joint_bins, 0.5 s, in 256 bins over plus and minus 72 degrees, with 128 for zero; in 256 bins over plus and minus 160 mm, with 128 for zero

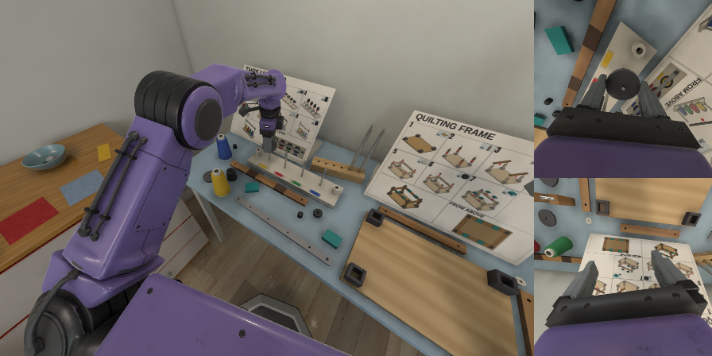R joints 150 60 45 78 65 132 141, 490 -462 1061, 0 0 -100, 0 100 0, 94. L joints 130 -6 1 61 26 -82 -57, 632 186 908, 0 0 -100, 100 9 0, 56. Torso joints 630. Base. Camera 123 24 1341, 61 21 -76, 32 -95 0

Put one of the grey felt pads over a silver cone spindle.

128 128 128 128 128 128 128 255 120 127 127 131 123 142 123 126 128 128 128 128
